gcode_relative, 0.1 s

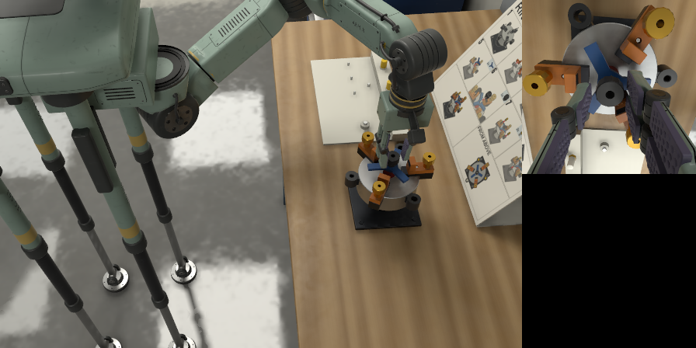R 680 -170 166, 0 0 -100, -100 -5 0, 34. Base. Camera 409 -854 1009, 1 61 -79, 100 -6 -4

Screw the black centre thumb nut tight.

G91 G1 X-0.3 Y-0.3 Z-0.3
